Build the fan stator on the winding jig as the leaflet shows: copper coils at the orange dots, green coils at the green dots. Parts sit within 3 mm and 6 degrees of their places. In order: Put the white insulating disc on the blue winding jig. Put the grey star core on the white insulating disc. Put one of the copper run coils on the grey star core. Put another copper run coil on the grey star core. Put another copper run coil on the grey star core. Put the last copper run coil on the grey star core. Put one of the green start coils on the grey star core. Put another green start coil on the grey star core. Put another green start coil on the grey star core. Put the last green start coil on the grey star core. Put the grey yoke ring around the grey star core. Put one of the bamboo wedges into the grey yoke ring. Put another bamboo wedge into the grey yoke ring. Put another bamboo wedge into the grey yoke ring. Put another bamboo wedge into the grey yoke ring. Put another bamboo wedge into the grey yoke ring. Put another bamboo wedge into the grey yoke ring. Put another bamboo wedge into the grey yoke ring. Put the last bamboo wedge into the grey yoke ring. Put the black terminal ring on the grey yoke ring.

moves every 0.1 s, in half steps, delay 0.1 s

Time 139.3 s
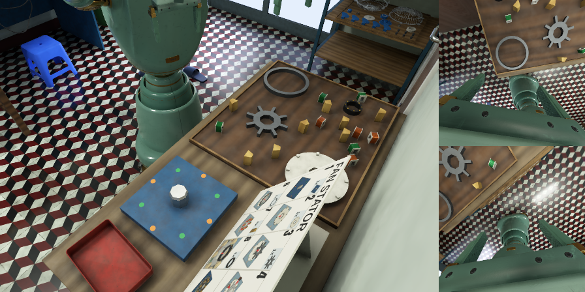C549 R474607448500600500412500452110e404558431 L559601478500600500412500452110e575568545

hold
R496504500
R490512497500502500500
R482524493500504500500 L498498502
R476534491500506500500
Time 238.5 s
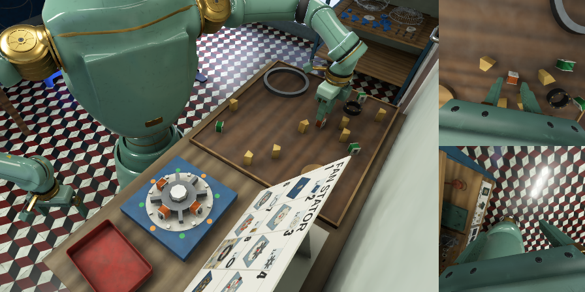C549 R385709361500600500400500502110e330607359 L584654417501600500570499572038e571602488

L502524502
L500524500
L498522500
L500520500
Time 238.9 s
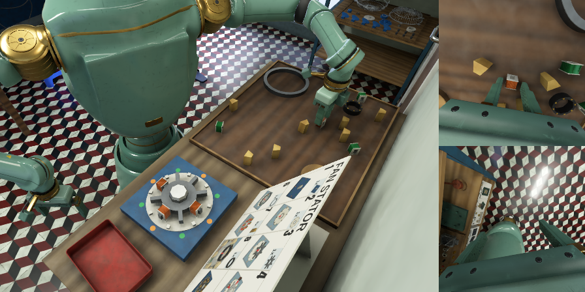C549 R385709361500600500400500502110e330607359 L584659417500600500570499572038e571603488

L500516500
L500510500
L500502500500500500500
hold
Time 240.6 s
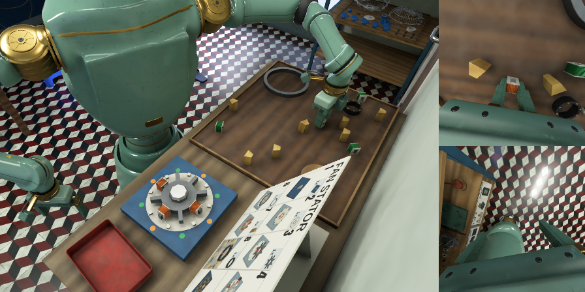C549 R385709361500600500400500502110e330607359 L584662417500600500570499572023e571604488

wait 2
L500490500
L500478502
L502462502
L502450504
L498438504
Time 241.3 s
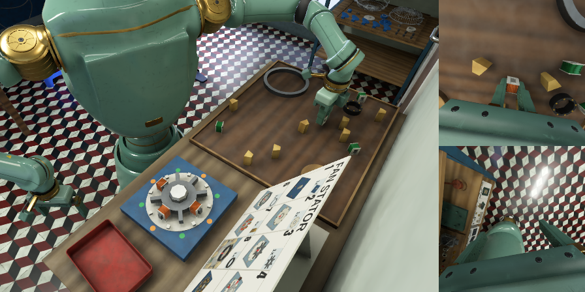C549 R385709361500600500400500502110e330607359 L585658417500600500570499572023e571603488

L488436499500504500500
L465452482500516500500
L440474467502528500500
L426490458502534500500
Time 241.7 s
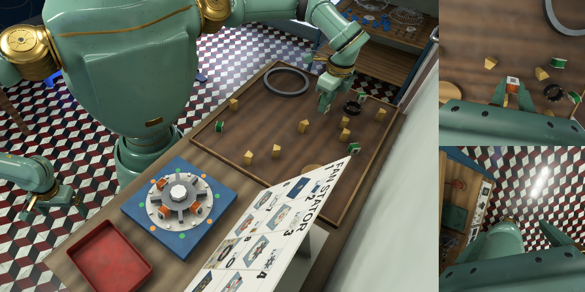C549 R385709361500600500400500502110e330607359 L581646416501600500573500568023e572602487

L422498456500534502500
L420500457500536502500
L416500457500536502500
L416498459500536500500
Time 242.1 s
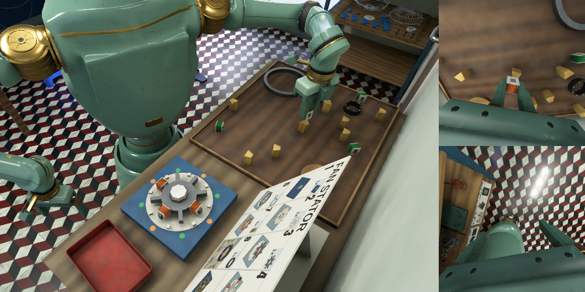C549 R385709361500600500400500502110e330607359 L563645405501600501590499545023e574608473

L416494459500536500500
L418494457500536502500
L422498454500536502500
L420502455500536502500
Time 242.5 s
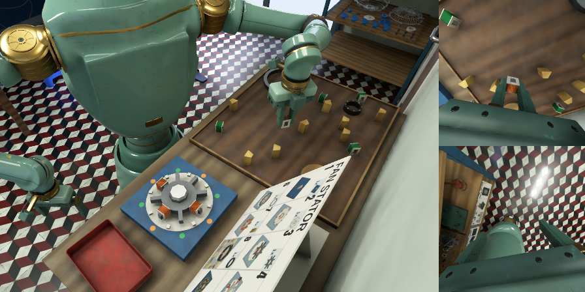C549 R385709361500600500400500502110e330607359 L546644396500600501598499520023e573611457

L416502457500536500500e485502417
L416500455500536500500e481498415
L418500453500536502500
L422502456500534502500
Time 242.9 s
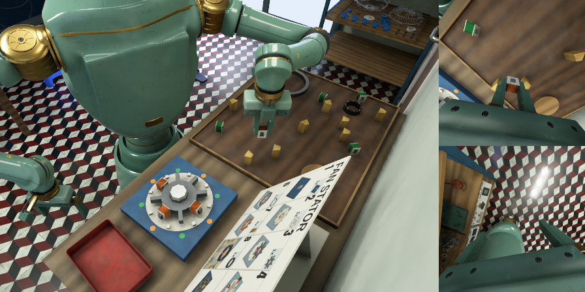C549 R385709361500600500400500502110e330607359 L530645387501600501600499496023e571611443

L422502458498534502500e466496424
L422500458498536502500
L424498458498536500500
L426498460500534500500
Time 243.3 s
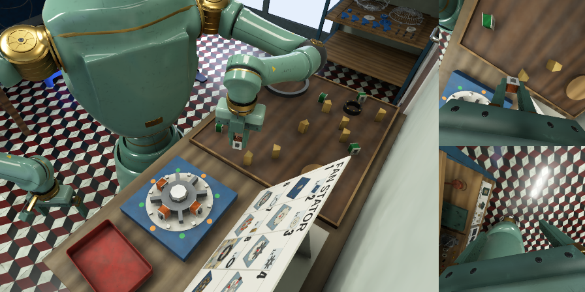C549 R385709361500600500400500502110e330607359 L512645377501600501594500467023e561611422

L428498462500532502500
L438500464498528502500e457498450
L450506469498524502500
L465520478498518502500
